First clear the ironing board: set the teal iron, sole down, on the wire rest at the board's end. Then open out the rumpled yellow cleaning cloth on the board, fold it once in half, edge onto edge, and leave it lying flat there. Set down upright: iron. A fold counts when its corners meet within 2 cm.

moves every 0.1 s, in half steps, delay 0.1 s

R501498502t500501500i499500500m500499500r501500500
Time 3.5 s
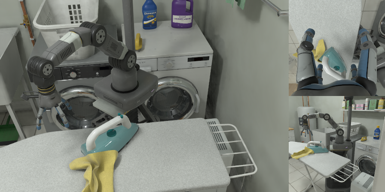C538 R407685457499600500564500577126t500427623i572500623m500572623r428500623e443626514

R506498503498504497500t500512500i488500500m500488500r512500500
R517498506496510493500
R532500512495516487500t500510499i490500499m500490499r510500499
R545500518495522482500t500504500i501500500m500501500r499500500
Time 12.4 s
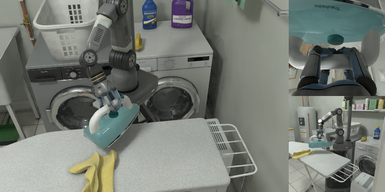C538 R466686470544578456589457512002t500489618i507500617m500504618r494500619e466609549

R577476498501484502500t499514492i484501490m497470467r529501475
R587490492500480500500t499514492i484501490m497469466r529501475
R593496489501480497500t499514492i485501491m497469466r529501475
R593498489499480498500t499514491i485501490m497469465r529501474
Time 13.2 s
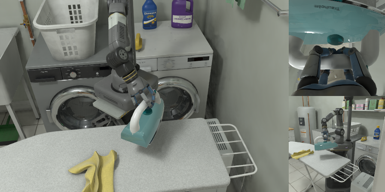C538 R502682467553579470584457534002t500489618i507500617m500504618r494500619e468609546

R590496493499480498500t499513492i486502491m497469462r529501474
R590498493500480500500t499513492i486502492m497468462r529501474
R589500491500480500500t499513492i486502492m497468461r529501474
R590502489499480498500t499513492i487502492m497468461r530502474
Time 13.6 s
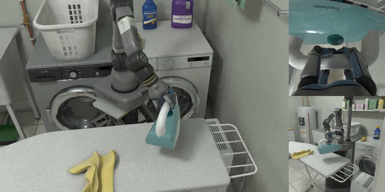C538 R526684465557579479577457547002t500489618i507500618m500504618r494500618e474612535

R590504489499480498500t499513493i487502492m497468460r530502474
R589506491500482500500t499513492i487502492m497468459r530502473
R590508493500482500500t499513493i487502493m497468459r530502474
R590506493497480499500t499513493i488502493m497468459r530502474
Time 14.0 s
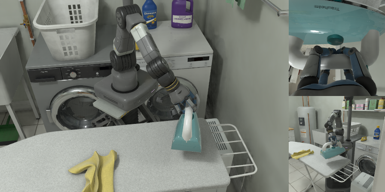C538 R546687463560579488569457558002t500489618i507500618m500504618r494500618e484617525

R590504493499480498500t499513493i488502493m497468458r530502474
R591502490499480498500t499513492i488503492m497468458r530502473
R590502489499480498500t498513492i488503493m497468458r530502473
R590502489499480498500t498513492i488503493m497468458r530502473
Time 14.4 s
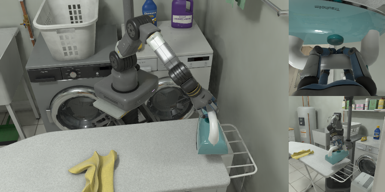C538 R567690461561579497559456568002t500489618i507500618m500504618r494500618e495627515

R590504489499480498500t498512492i488503493m497468457r530502473
R576510492497484499500t498512492i488503493m497468457r530502473
R552520494497490499500t498512493i489503493m497468457r530502473
R528526496499494498500t498512493i489503494m497468457r530502473
